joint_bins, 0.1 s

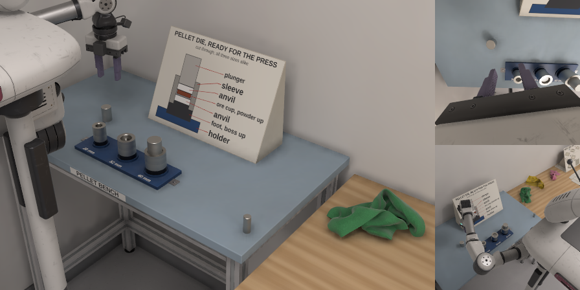R joints -82 102 77 107 74 100 137, 651 209 187, -1 0 -100, 26 -97 0, 47. Torso joints 631. Base. Camera -449 -1058 992, 66 52 -54, 62 -79 0

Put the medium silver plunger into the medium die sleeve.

128 123 134 123 135 124 133 108 128 128 128 128
